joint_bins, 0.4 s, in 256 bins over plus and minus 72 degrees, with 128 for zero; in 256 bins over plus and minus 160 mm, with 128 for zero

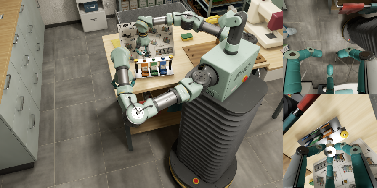R joints 98 -8 -105 43 -105 103 -155, 603 61 186, 0 0 -100, 99 -12 0, 26, tips 0 -20 145, 18 11 145, -19 11 146. L joints 100 84 -69 116 -145 160 -125, 321 461 314, 0 0 -100, 0 -100 0, 44, tips 0 30 132, 26 -15 133, -26 -15 133. Torso joints 432. Base. Camera -389 962 1231, 51 -44 -74, -69 -73 -4

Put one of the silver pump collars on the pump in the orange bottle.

124 127 127 127 127 124 130 21 128 128 128 128 128 128 128 128 128 128 128 128 128 128 128 128 78 128 128 128 128 128 128 128 128 128 128 128 128 128
